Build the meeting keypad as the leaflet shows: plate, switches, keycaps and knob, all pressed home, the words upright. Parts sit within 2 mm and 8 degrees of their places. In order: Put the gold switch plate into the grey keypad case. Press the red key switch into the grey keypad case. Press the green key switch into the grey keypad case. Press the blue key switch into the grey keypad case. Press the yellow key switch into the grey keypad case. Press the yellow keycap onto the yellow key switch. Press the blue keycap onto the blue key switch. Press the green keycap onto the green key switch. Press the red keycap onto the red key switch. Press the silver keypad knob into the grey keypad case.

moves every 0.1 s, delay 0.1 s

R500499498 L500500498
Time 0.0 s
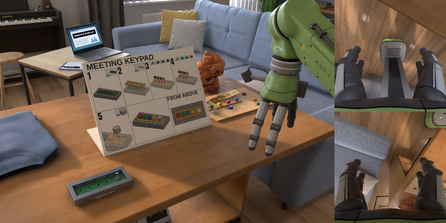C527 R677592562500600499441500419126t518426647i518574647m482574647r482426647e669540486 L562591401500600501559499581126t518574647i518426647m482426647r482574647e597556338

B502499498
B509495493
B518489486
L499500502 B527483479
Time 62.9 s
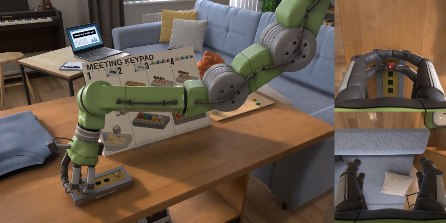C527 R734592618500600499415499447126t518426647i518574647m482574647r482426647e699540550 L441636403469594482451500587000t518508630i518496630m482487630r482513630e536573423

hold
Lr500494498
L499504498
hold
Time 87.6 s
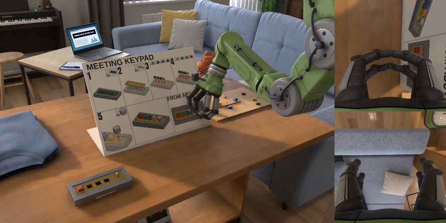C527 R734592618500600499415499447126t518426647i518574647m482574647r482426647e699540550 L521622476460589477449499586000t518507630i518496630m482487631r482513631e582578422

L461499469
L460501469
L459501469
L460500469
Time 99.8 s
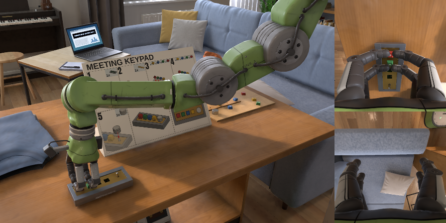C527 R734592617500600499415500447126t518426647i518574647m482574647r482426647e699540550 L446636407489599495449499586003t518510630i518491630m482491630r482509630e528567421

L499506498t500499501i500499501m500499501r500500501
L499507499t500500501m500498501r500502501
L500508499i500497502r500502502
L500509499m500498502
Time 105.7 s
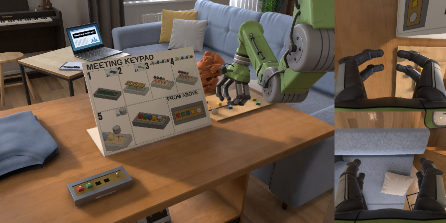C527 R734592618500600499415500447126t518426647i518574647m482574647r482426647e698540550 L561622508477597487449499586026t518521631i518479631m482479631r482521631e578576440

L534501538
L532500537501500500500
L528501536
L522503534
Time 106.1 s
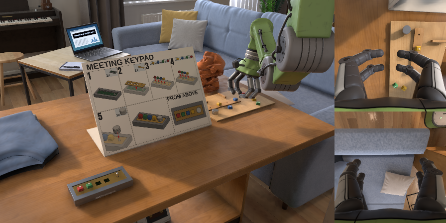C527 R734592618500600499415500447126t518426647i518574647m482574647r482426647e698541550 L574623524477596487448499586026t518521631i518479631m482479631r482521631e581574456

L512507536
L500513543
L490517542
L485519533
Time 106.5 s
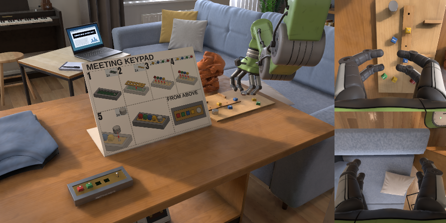C527 R734592618500600499415500447126t518426647i518574647m482574647r482426647e698541550 L575628541477596486448500586026t518521631i518479631m482479631r482521631e582572473

L485517520
L489515510
L493510503
hold
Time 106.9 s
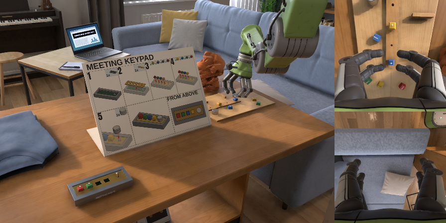C527 R734592618500600499415500447126t518426647i518574647m482574647r482426647e699541550 L571635547477596487449500586026t518521631i518479631m482479631r482521631e581571478

hold
hold
hold
hold
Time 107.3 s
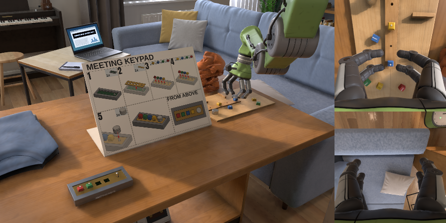C527 R734592618500600499415499447126t518426647i518574647m482574647r482426647e699541550 L571635547477597488449499586026t518521631i518479631m482479631r482521631e581571478

hold
hold
L499498498
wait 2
L500499499
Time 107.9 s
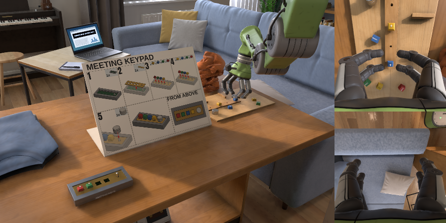C527 R734592618500600499415499447126t518426647i518574647m482574647r482426647e699541550 L571635547477597488449499586026t518521631i518479631m482479631r482521631e580571477

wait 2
L500500499
L501502499
L501504499
L500505498
L499504498
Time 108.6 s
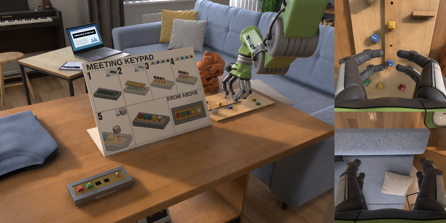C527 R734592618500600499415499447126t518426647i518574647m482574647r482426647e699541550 L571636547477597488449499586026t518521631i518479631m482479631r482521631e581572478

L500503498
L500502499
L501502499
hold
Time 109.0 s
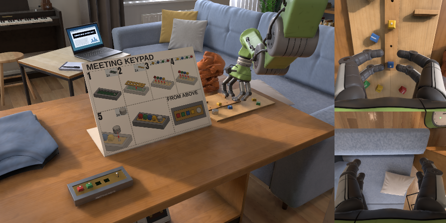C527 R734592618500600499415499447126t518426647i518574647m482574647r482426647e699541550 L571638547477597488449499586026t518521631i518479631m482479631r482521631e581572478

L500500499
hold
hold
L499499499t501496500i500503500m500503500r500497500
L498499499t501493500i500505500m500505500r500495500
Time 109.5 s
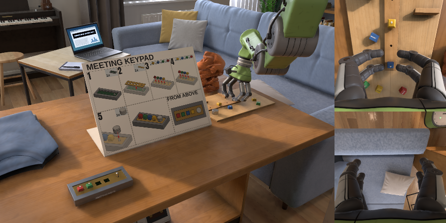C527 R734592618500600499415499447126t518426647i518574647m482574647r482426647e699541550 L571638547477597488449499586025t518520631i518479631m482479631r482521631e581572478

Lt500494500i500505500m500505500r500495500
L499499498i500505500m500505500r500495500
Lt500498500i500505500m500505500r500495500
Lt500498500i500505500m500505500r500495500
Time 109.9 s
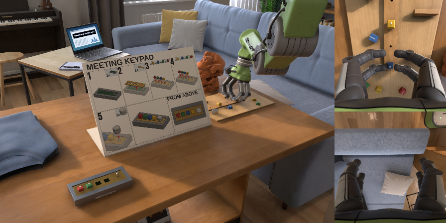C527 R734592618500600499415499447126t518426647i518574647m482574647r482426647e699541550 L571638547477597488449499586013t518514631i518485631m482485631r482515631e581572478

Lt500497500i500505500m500505500r500495500
Lt500497500i500505500m500505500r500494500
Lt500496500i500505500m500501499r500499499
Lt500496500i500505500
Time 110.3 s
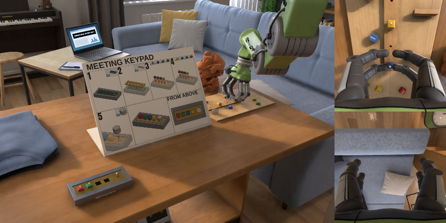C527 R734592618500600499415499447126t518426647i518574647m482574647r482426647e699541550 L571638547477597488449499586003t518510631i518491631m482487632r482513632e581572478

Lt500496500i500505500
Lt500496500
Lt500500499i500501499m500502499r500498499
Lt500499498i500504497m500505498r500495498
Lt500498497i500506495m500507496r500492496
Li500506496
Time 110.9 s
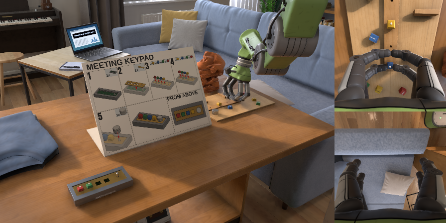C527 R734592618500600499415499447126t518426647i518574647m482574647r482426647e699541550 L571638547477597488449499586000t518507630i518495630m482487631r482513631e581572478

L500497499t500497498
L501490498
L503482497
L505477491
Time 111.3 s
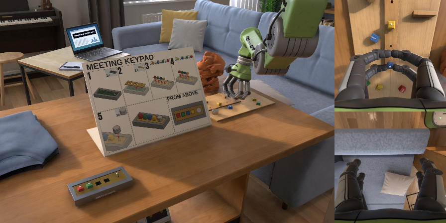C527 R734592618500600499415499447126t518426647i518574647m482574647r482426647e699541550 L571634547477597488449499586000t518507630i518495630m482487631r482513631e581572477

L506476483
L505480467
L501483453
L492488446
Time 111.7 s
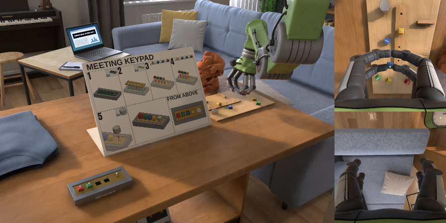C527 R734592618500600499415499447126t518426647i518574647m482574647r482426647e699540550 L573626535477597489449498586000t518507630i518495630m482487631r482513631e581574465

L483492447
L475496451
L470499457
L469500459498500501500
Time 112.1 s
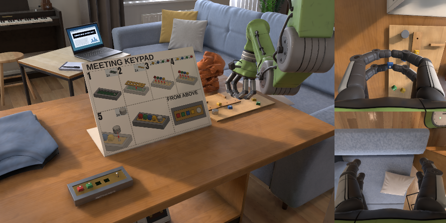C527 R734592617500600499415499447126t518426647i518574647m482574647r482426647e699540550 L565623515478597489449498586000t518507630i518495630m482487631r482513631e578577446

L470499458
L469498459
L468498460
L465499463
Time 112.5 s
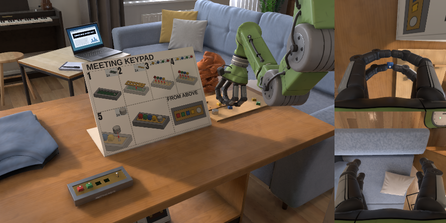C527 R734592618500600499415499447126t518426647i518574647m482574647r482426647e699540550 L552622498477597488449498586000t518507630i518495630m482487631r482513631e578577431

L463498466
L459497469
L456497470
L454500470
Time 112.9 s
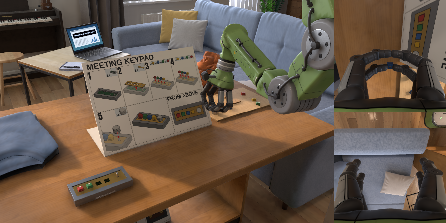C527 R734592618500600499415499447126t518426647i518574647m482574647r482426647e699540550 L536621485478597488449499586000t518507630i518495630m482487631r482513631e580577424

L455502471
L456502471
L457501470
L457502470
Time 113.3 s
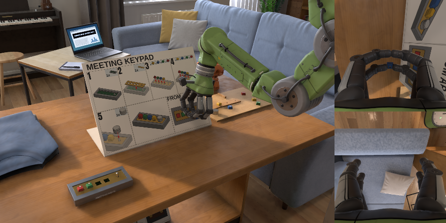C527 R734592618500600499415499447126t518426647i518574647m482574647r482426647e699540550 L518622473478597488449499586000t518507630i518495630m482487631r482513631e581578425

L457502470
L457501470
L458500470500501502500
L460499468
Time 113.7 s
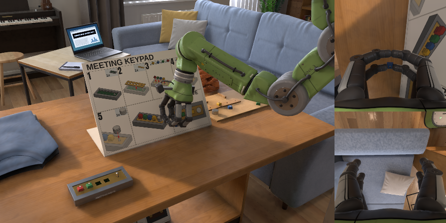C527 R734592618500600499415499447126t518426647i518574647m482574647r482426647e699540550 L500622461477597488449499586000t518507630i518495630m482487631r482513631e578578429

L462498466
L462498464
L462499463
L462500463
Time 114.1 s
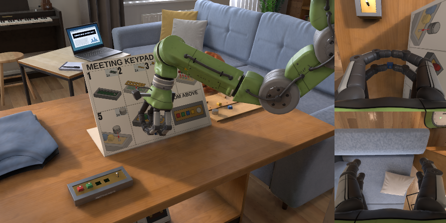C527 R734592618500600499415499447126t518426647i518574647m482574647r482426647e699540550 L485622447477597488450498586000t518507630i518495630m482487631r482513631e571578431

L462500463
L462501461
L463503460r500493496
L464505460
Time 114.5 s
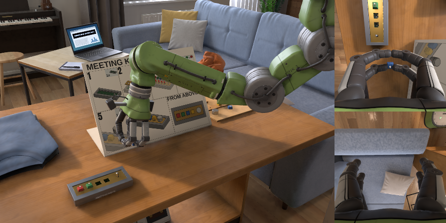C527 R734592618500600499415499447126t518426647i518574647m482574647r482426647e699540550 L470622431477597488450498586000t518507630i518495630m482487631r482512631e559577430

L466505462
L468505465
L471506469
L476514473
